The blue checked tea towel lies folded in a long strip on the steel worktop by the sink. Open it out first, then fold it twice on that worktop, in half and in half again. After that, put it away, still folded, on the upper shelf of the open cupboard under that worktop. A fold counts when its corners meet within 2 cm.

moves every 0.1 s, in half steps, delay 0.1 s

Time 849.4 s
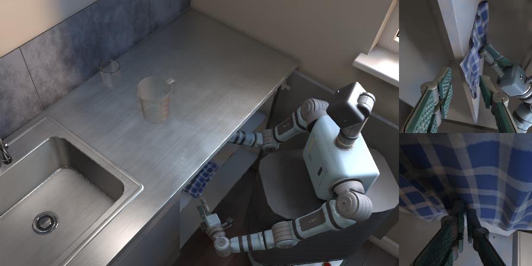C551 R501882504439572466568525431003e593858530 L519886463468523592492403522040e593851413

R502500499
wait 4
R500498500
hold
hold
hold
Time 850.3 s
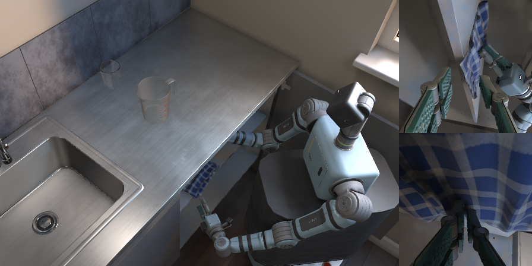C551 R501882504439572466568525431003e593859530 L519886463468523592492403522040e593851413

R501502502
R500504500
R500504500
R500504500
R502504499
R502506499
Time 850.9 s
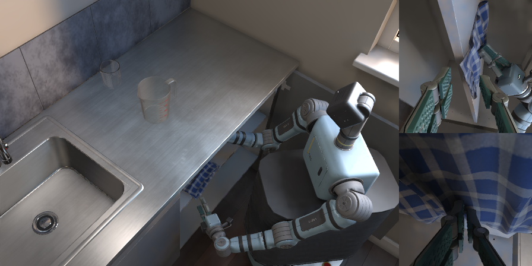C551 R501883505439572466568525431003e594859530 L519886463468523592492403522040e593851413

R497506503
R492506507
R488506510
R485504513
R485504513
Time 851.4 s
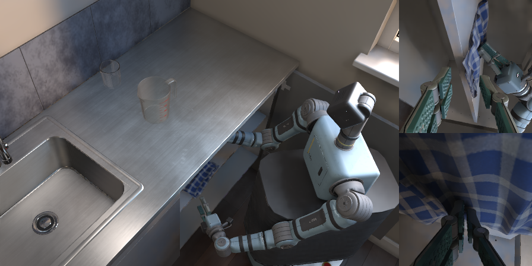C551 R500884506439571465568525431003e593858531 L519886463468523592492403522040e593851413

R485504513
R488504510
hold
hold
hold
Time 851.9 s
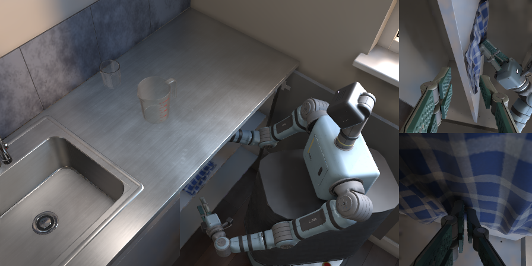C551 R497884508439571466568525431003e590856532 L519886463468523592492403522040e593851413

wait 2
R497504503
R492504507
R483506514
R480504515
R482504516
R480504517
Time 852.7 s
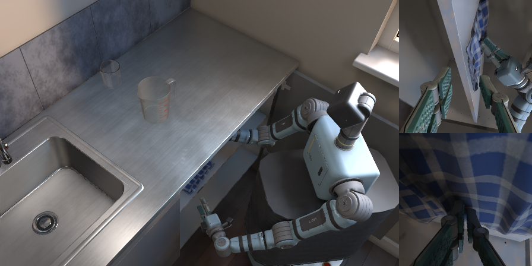C551 R495884510439571465568525431003e588855533 L519886463468523592492403522040e593851413

R482504516
R488504510
hold
hold
hold
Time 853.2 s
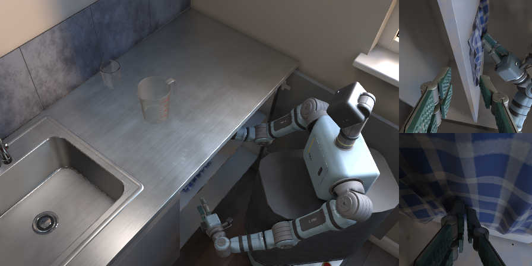C551 R491884512439571465568525431003e585853534 L519886463468523592492403522040e593851413

R500490500
R500480500
R499474498502500499500
R501472496
R505470484
R512470473500498500500
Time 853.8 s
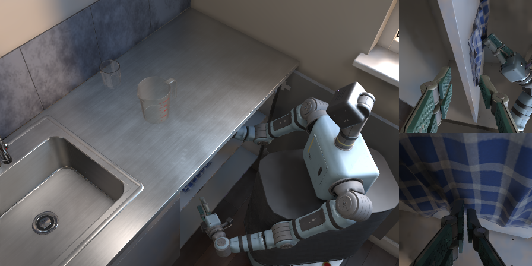C551 R492879512439572466568525431003e585852534 L518886463468523592492403522040e593851413

R516470465500496500500
R515474468
R510484478499496498500
hold
R499498498
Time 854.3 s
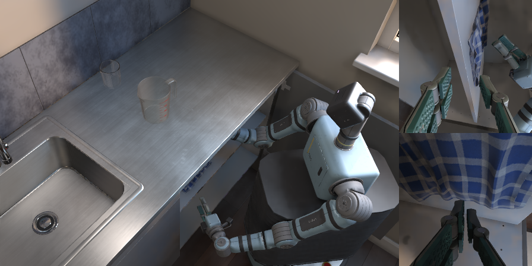C551 R495872505440572466569525433003e585853530 L519886463468523592492403522040e593851413

hold
R506498500500500500527
R533496506501502504500
R562494512502502506500
R575492512504502505500
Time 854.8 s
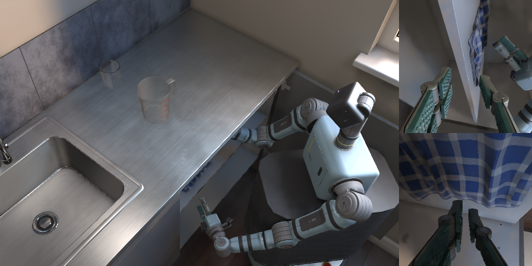C551 R498871505440572466569526433015e587855531 L518886463468523592492403522040e593851413

R578494513504500507540
R568496523507496510540
R560496529511492513540
R557494534514492517536
R555494535514492517500
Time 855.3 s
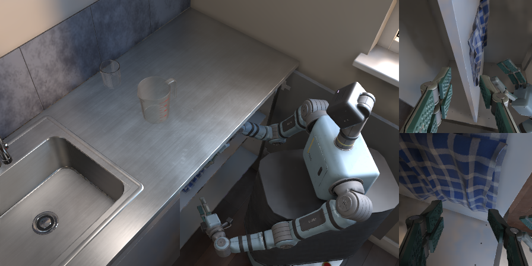C551 R516869511433568470567537435072e605860542 L519886463468523592492403522040e593851413

R555496535514490517500
R552496532513490515500
R535496518509494510500
hold
R501502502500498500500
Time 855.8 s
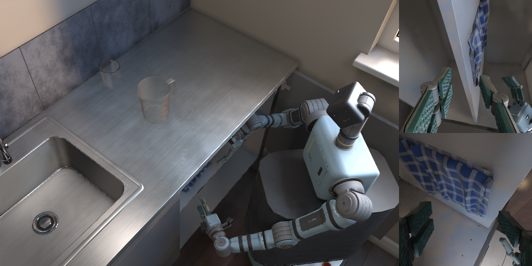C551 R529868519426561472564553444091e622854560 L519886463468523592492403522040e593851413

R501500502
hold
R504500499502500499529 L500498500500500500540
R518504484506496505500 L500496487503498501540
R531508465509492508500 L498494473505496503540
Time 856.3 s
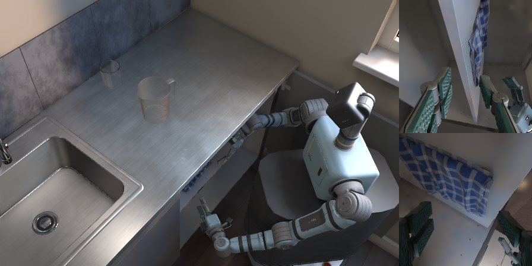C551 R530868519426562472565553445091e622854561 L518886463468523592492403522040e593851413

R536508455513492508500 L498494467508496504540
R539510456513492508500 L498494467509496503540
R545512463511492507500 L496494468509496503534
R550516465509494508500 L497492470508496504500
R554520466509494508500 L498496480
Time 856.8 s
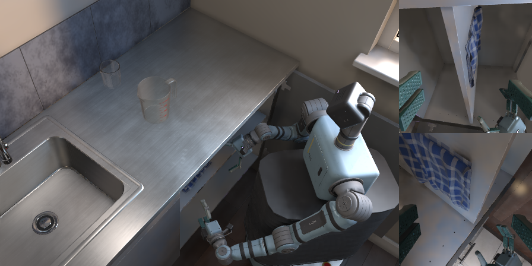C551 R539870509423558473564563456120e634862544 L518885455465516592494401515119e593851408

R553518469509494508500 L499498492
R532510482
hold
R499502498499498498500
hold
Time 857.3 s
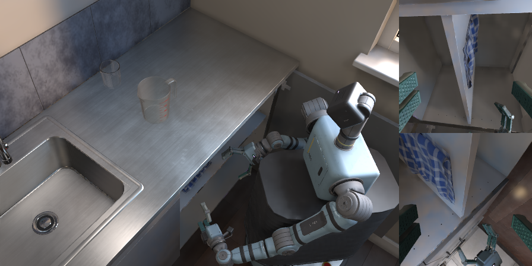C551 R549874503421556474561569462120e650863529 L517884452463514592495401513120e593851406

hold
hold
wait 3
L502500499
hold
hold
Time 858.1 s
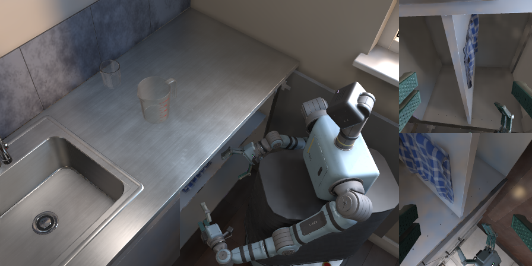C551 R549874503422556474562569462120e649863529 L518884452463514592495401513120e593851407

hold
R481484493499500496500
R462468485500498494500
R452462480499498492500
R454462481499498490500
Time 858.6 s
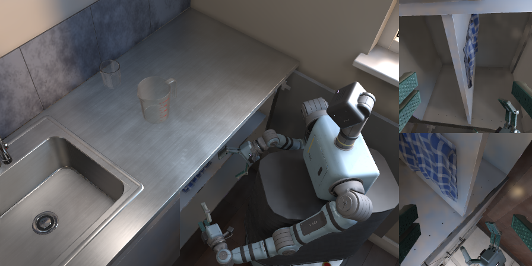C551 R544870501424559473564567463120e642865527 L518884452463514592495401513120e593851407

R471474488
hold
R497498499
R500500500
hold
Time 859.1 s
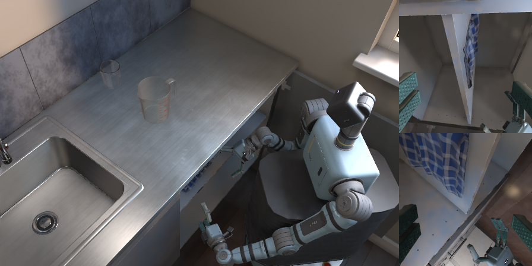C551 R539866499426561472567564462120e628867523 L518884452463514592495401513120e593851407

hold
hold
hold
hold
hold
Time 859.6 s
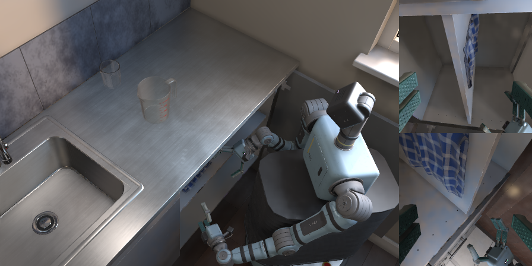C551 R539866499426561472567564462120e628867523 L518884452463514592495401513120e593851407

hold
hold
hold
hold
hold
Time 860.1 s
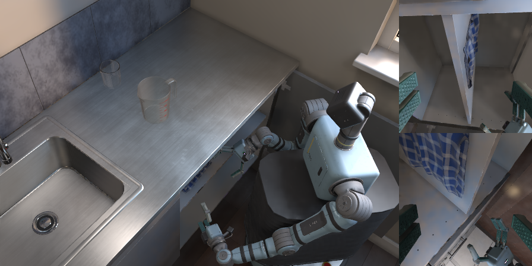C551 R539866499426561472567564462120e628867523 L518884452463514592495401513120e593851407

done
